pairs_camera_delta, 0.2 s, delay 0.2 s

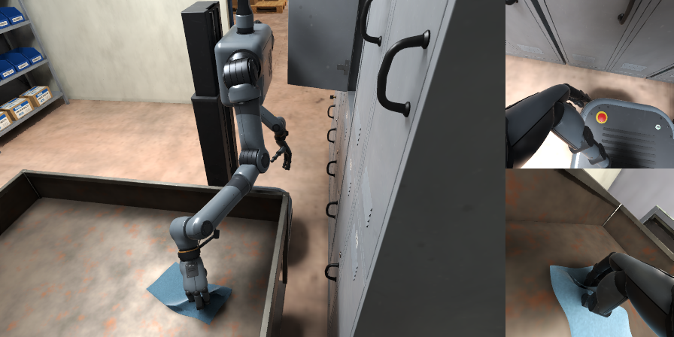R -149 391 958, 6 81 59, 21 57 -80, 14, tips 17 33 122, 25 62 124, 6 65 124, -13 41 60. L 151 -24 1738, -39 92 -1, -75 -33 -57, 96, tips 17 13 122, 29 -106 123, 6 -107 125, -18 -107 121. Camera 1501, -6 -79 -62

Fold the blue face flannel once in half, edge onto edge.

R: position x=+1 y=+4 z=+2 rotation rx=+1.0 ry=-0.3 rz=+0.3 grip=+11 thumb thumb_x=-1 thumb_y=-6 thumb_z=+2 index index_x=+0 index_y=+4 index_z=+1 middle middle_x=+0 middle_y=+2 middle_z=+1 ring ring_x=+0 ring_y=-1 ring_z=+5 | L: position x=+0 y=+0 z=+0
